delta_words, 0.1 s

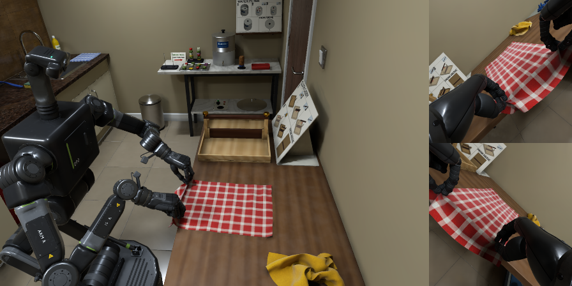R -176 799 769, 25 97 3, 96 -25 13, 0, tips 17 43 122, 23 57 124, 6 55 123, -10 43 56, -22 42 51. L -156 800 969, 23 97 -8, -92 25 31, 0, tips 15 -42 123, 24 -53 125, 6 -53 124, -10 -43 56, -22 -42 51. Base. Camera 833, -2 54 84, 100 4 0

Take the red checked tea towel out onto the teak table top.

R right 5 down 2 tipleft 1t500509496i499495499m499497499r500500500l501499501 L right 6 down 2 tipaway 1 tipleft 1t501487495i498507497m500506497r500500500l501501500
